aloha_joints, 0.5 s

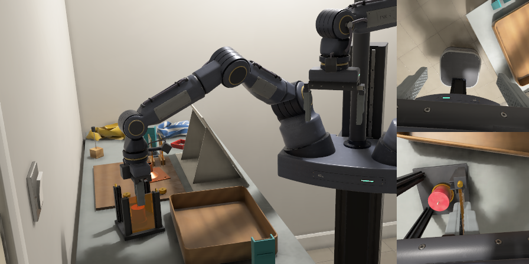R joints 9 57 -49 55 25 68 0, 550 -503 108, -1 0 -100, 68 73 0, 3. L joints -37 32 0 75 -16 86 39, 446 2 354, 0 0 -100, 0 -100 0, 110. Torso joints 593. Base. Camera 1642 215 700, -86 -41 -30, -42 91 -6
[-0.641, 0.554, -0.005, 1.304, -0.278, 1.501, 0.686, 1.00, 0.149, 0.993, -0.854, 0.967, 0.435, 1.179, -0.006, 0.03, 0.593, 0.000, 0.000, 0.000]

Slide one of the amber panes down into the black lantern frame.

[-0.642, 0.553, -0.005, 1.304, -0.278, 1.501, 0.687, 1.00, 0.150, 0.995, -0.853, 0.966, 0.435, 1.179, -0.005, 0.18, 0.593, 0.000, 0.000, 0.000]
